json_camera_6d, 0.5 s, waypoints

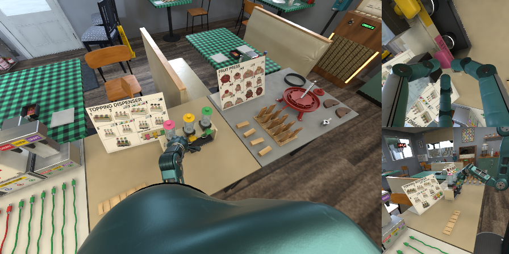R -81 101 758, -21 13 97, -59 77 -23, 21, tips 0 -19 153, 16 9 153, -16 9 152. Base. Head -25 55. Camera 847, 0 -57 -82
{"arm": {"position": [-0.081, 0.101, 0.758], "rotation": [0.778, 0.623, 0.088, -0.592, 0.772, -0.232], "gripper": 0.021, "thumb": [0.000, -0.019, 0.153], "index": [0.016, 0.009, 0.153], "middle": [-0.016, 0.009, 0.152]}, "base": [0.000, 0.000, 0.000], "head": [-0.438, 0.959]}

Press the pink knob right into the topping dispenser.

{"arm": {"position": [-0.053, 0.119, 0.744], "rotation": [0.753, 0.658, 0.022, -0.630, 0.729, -0.268], "gripper": 0.038, "thumb": [0.000, -0.027, 0.153], "index": [0.022, 0.013, 0.153], "middle": [-0.023, 0.013, 0.152]}, "base": [0.000, 0.000, 0.000], "head": [-0.438, 0.959]}
